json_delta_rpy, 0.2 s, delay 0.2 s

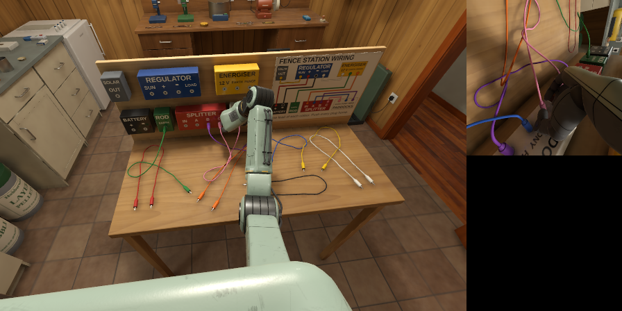R 143 767 111, 28 70 -66, -92 0 -39, 12, tips 22 34 129, 24 78 130, 8 52 89, -13 49 79. Base. Head 83 48. Camera 39 79 682, 8 66 -74, 99 -12 0

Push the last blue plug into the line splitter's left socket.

{"arm": {"position": {"x": 1.7, "y": -25.3, "z": 5.3}, "rotation": {"roll": -3.3, "pitch": 2.9, "yaw": -3.3}, "grip": 0.11}}
